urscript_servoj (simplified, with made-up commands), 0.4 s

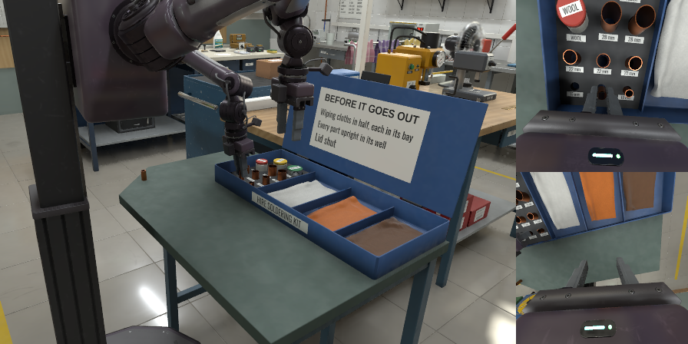R joints 127 49 -120 126 -75 19 163, 391 -194 282, -1 0 -100, 0 -100 0, 53. L joints 72 35 -101 103 -69 -29 162, 433 122 56, 17 2 -98, 13 -99 0, 16. Torso joints 785. Base. Camera -146 -984 562, 46 80 -37, 87 -49 3
right: servoj([2.2251, 0.8511, -2.1007, 2.1971, -1.3110, 0.3299, 2.8441])
right: rq_move(132)
left: servoj([1.2616, 0.6187, -1.7654, 1.8005, -1.2004, -0.4988, 2.8312])
left: rq_move(217)
set_torso([0.785])
set_base([0.000, 0.000, 0.0000])

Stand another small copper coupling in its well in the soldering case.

left: servoj([1.2598, 0.6269, -1.7664, 1.8010, -1.1944, -0.4993, 2.8219])
left: rq_move(222)
set_base([0.000, 0.000, 0.0002])
